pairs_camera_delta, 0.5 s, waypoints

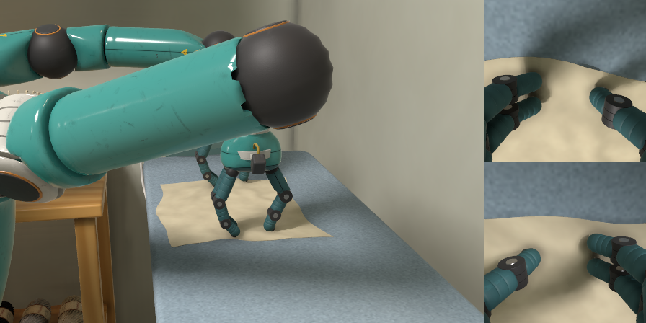R 13 94 874, 0 96 29, -98 5 -17, 38, tips 0 -30 146, 12 26 146, -12 26 146. L -26 26 1087, 5 95 30, 98 -10 15, 39, tips 0 29 146, 12 -27 146, -12 -28 146. Camera 1245, 0 -95 -30

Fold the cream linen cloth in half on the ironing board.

R: position x=-18 y=-1 z=+18 grip=+8 thumb thumb_x=+0 thumb_y=+1 thumb_z=-1 index index_x=+0 index_y=+8 index_z=+1 middle middle_x=+0 middle_y=+8 middle_z=+2 | L: position x=-17 y=+2 z=+20 rotation rx=-0.4 ry=-0.7 rz=+3.2 grip=+8 thumb thumb_x=+0 thumb_y=+0 thumb_z=+0 index index_x=+0 index_y=-9 index_z=+2 middle middle_x=+0 middle_y=-7 middle_z=+2
